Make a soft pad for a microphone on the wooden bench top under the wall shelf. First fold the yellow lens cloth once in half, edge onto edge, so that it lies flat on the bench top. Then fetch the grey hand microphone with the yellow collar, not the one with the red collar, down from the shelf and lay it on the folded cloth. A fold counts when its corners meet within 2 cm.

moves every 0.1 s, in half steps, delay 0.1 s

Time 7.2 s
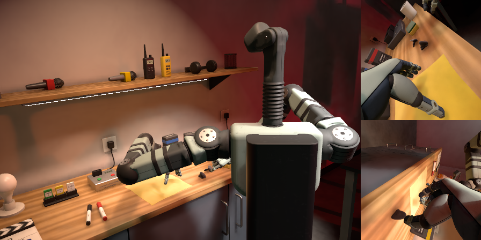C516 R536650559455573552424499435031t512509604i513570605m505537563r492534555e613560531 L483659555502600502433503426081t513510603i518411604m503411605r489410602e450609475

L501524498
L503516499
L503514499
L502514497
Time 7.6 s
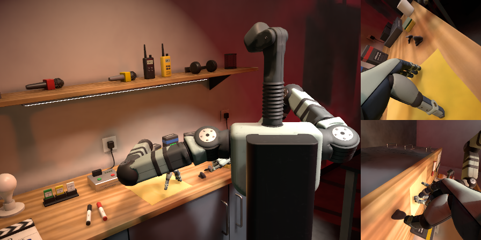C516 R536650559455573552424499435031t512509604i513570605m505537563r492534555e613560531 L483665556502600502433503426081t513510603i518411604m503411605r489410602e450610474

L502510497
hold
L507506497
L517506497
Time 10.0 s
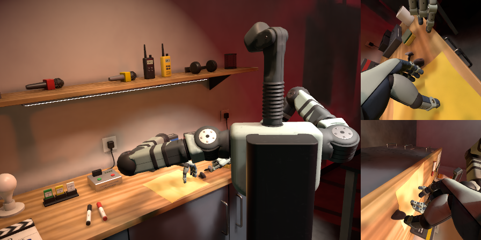C516 R536650559455573552424499435031t512509604i513570605m505537563r492534555e620563534 L504660559502600502433503426057t513495605i518426605m504425605r490425602e449605485

Re555556516 Lt500501500i500501500m500502500r500501500
Re550560513 Lt500499500i500503500m500505500r500504500
Re542562510 Lt500495500i500502500m500502500
Re534564507 Lt501481497i500509499m500504499
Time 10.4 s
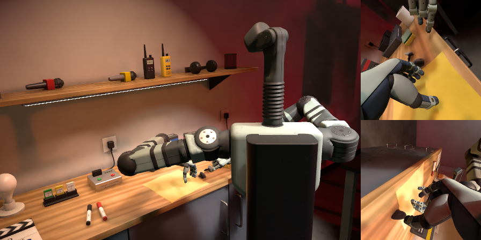C516 R536650559455573551424499435031t512509604i513570605m505537563r492534555e634577537 L504660559502600502433503426050t513492605i518429606m504429605r490429602e449606485

Re534570504 Lt500499500i500502500m500501500
R496500495e516566501 L497496501
R476506486498500499500 L479484512500502500500
R452514474498500496500 L458476525500506500500
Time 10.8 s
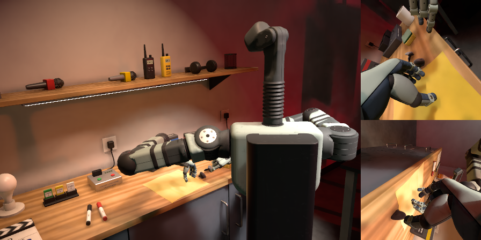C516 R535650559455573551424499435031t512509604i513570605m505537563r492534555e639588538 L503659559502600502433503426045t513488605i518431606m504430605r490430602e449605485

R435518464498500496500 L437480534499508502500
R430520461497500498500 L425492541499508502500
R433516463497500498500 L425498545500508500500
R436514466495500497500 L429498546500508500500
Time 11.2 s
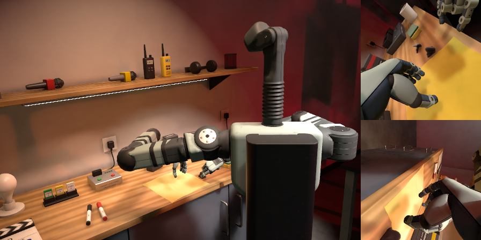C516 R522654552457575550424499435031t512509604i513570605m505537563r492534555e627591539 L490656567502600501429502429047t513490605i518431606m504430605r490430602e449602488

R437514461e430518493 L431494547499508502500
R438516459497500498500e432530489 L431492547501508503500
R443510463497500498500e436526487 L440494541501506503500
R452506471497500498500e446516487 L453496533502504501500
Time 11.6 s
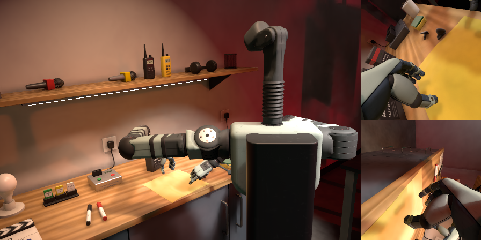C516 R508657545459578547424499435031t512509604i513570605m505537563r492534555e613594537 L475656578501600501425501434047t513490605i518431606m504430605r490430602e449594497

R474500482 L473496518
R494500491
hold
hold
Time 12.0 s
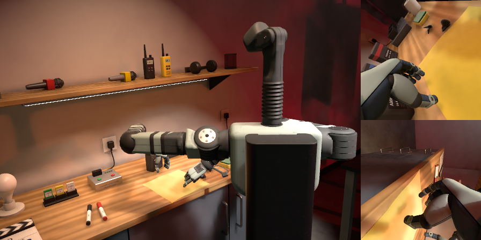C516 R503658542459579546424499435031t512509604i513570605m505537563r492534555e607596536 L470656581501600501424502435047t513490605i518431606m504430605r490430602e450591502

hold
R500502500 L501502498
R497516498 L499518497
R495528497 L501534496
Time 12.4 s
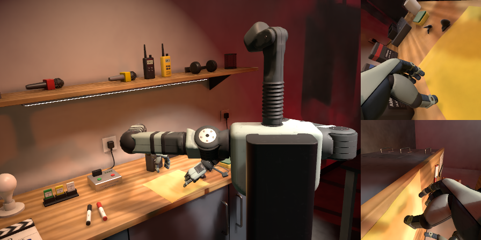C516 R503658542459579546424499435031t512509604i513570605m505537563r492534555e607596536 L470656581501600501424502435047t513490605i518431606m504430605r490430602e450591502

R498528496 L499536494499500502500
R499522497 L499528494
R501516498 L499520494500500500500
R502514497 L500518493
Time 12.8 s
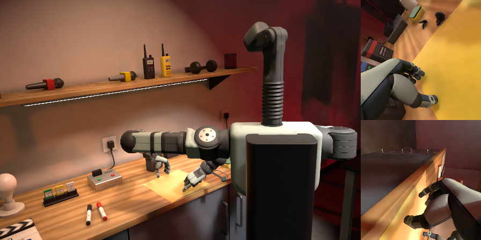C516 R502665542459579546424499435031t512509604i513570605m505537563r492534555e605600535 L469664581501600500424501435047t513490605i518431606m504430605r490430602e450591503

R501514496 L501516496
R499514497 L502514497
hold
R502506501501498498500
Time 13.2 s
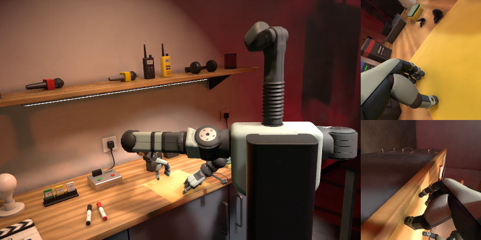C516 R502666541459578547424498435032t511508604i512570605m505537563r492534555e604601534 L469666581501600501424501435049t512492605i518431606m504430605r490430602e450591504

R500506500t503501500 Lt500499500
Lm499500500
Rt504501501
R502508501t504502501 Lt500499499
R500510500
R502512501t505502501i501500501 Li500499499
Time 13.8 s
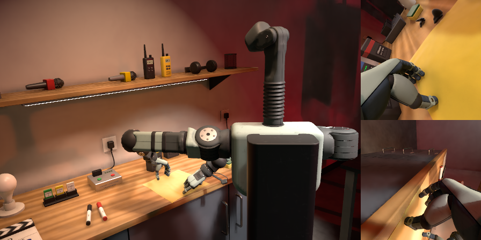C516 R502666541459578547424499435032t510508604i512569605m505537563r492534555e604601534 L470666581500600501424501435049t512492604i517431606m503430605r490430602e450590504

Rt505503500 Lt501498500
Rt506503500i502501501
Rt505501500i502499500
Rt503505500i501493499m500500499r500500499 L498508496t501497501i500502501m500502501r500502500
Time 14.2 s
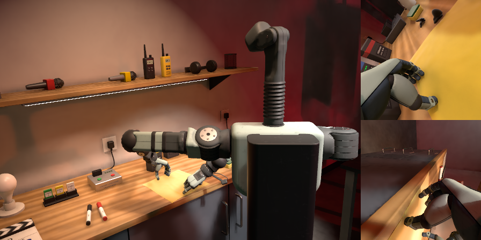C516 R502666541458578547424499435032t510508605i512569606m505537563r492534555e604601534 L470666581501600501424501435049t512492604i517430605m503430605r490430602e450590504

Rt503509500i502489499m500500497r500500497 Lt501494501i500505501m500505501r500505500
L499510497
R502510504t503510499i502490499m500500497 L499510497t500495500i500505500m500505500r500505500
Rt503508499i502490499m500500497r500500498 Li500505500m500505500r500505500
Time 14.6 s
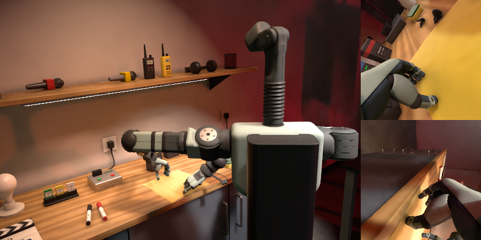C516 R501666541458578546425498434028t510511604i512566605m505537560r492534553e603601534 L469666581501600501424501435045t513491605i517434606m503433605r490434602e450590504

Rt503508499i502490499r500500498 Li500506500m500505500r500505500
R505510503499502497500 L499510497t500495500m500505500r500505500
Rt503506500i502490499m500500497r500500498 L498510496t500494500i500506500m500505500r500505500
Li500506500m500505500r500505500
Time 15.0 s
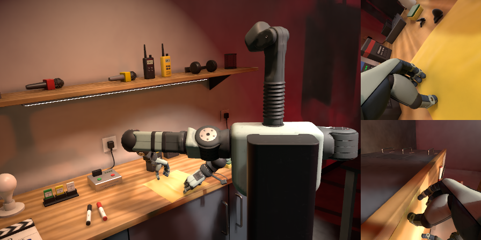C516 R501666541458578546424498435019t510517604i512561605m505537557r492534551e603601534 L469666581501600501424501435039t513490604i517438606m503439605r490440602e450590504

Rt503505500i502491499r500501498 L498510496500500500500i500506500m500505500r500505500
Rt503506500i502491499m500500498r500501498 Lt500494500i500507500m500505500r500505500
R505512503499500497500 Lt500494500i500507500m500505500r500505500
Rt503506499i502491498m500501498r500501498 Lt500494500i500507500m500505500r500505500
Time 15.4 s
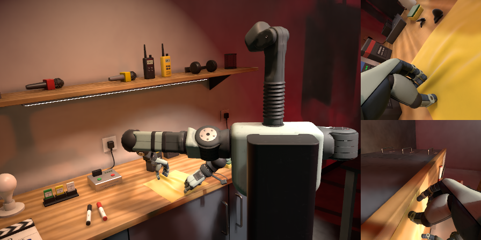C516 R501666541458578546424498435014t511520604i512558605m505537555r492534549e603601534 L469666581501600501424501435031t513488605i517444606m503444605r490446602e450590504

Lt500493500i500508499m500505500r500505500
Rt502505499i501491498r500501499 L497512493498500499500t500493500i500508499m500505500r500505500
R506510502 Lt500493500i500507499m500505500r500505500
Lt500493500i500506500m500505500r500505500
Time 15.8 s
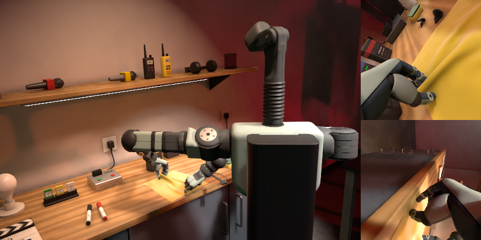C516 R501666541458578546424498435008t511525603i513554604m505538553r492536547e603601534 L469666581501600501424502435018t512483605i517453605m503451605r490452602e450590504

Rt502502500i501493499 Lt500492500i500505500m500505500r500505500
Rt502502500i501493499 L502510497501500498500t500491500i500505499m500506500r500506500
Ri501492499 Lt500490499i500505498m500506499r500506500
Rt501503499 L501512498t501488499m500506500
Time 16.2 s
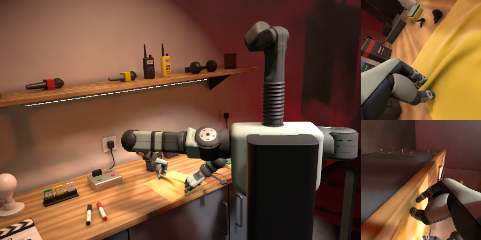C516 R501666541458578546424497435006t512527603i513553605m505538553r492536547e604601534 L469666581501600501424501435011t512481605i517458605m503456606r490458603e450590504

R507510505i501491498 L501512498t501487499
R507508505t501503500
Lt501486498
R507506505i501492498 Lt501486498
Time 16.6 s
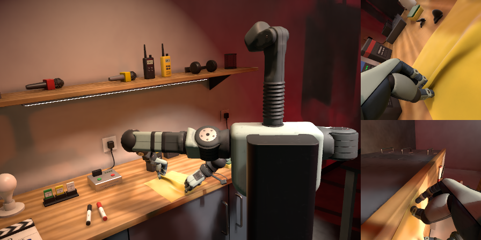C516 R501666541458578546424498435002t513530602i513551605m505538552r492536547e604601534 L469665581501600501424502435003t512478606i517462604m503462606r490462602e450590504

Rt500502500i501492498 Lt501486498
Li500496502
R505506503t501502500 Lt501488498
Ri501495499 Lt501487498
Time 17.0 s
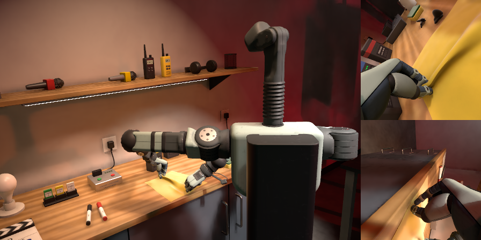C516 R501666541458579546424498435000t513532603i514546604m505538552r492536547e604601534 L469665581501600501424502435000t512472606i518459605m503462606r490462602e450590504

Rt501502500 Lt501489498i500502499m500501499
R505506503500500500500i501495499 Lt501486496i500505498m501503498
Rt500502499i501494498 Lt501484495i500507498
Rt500503499
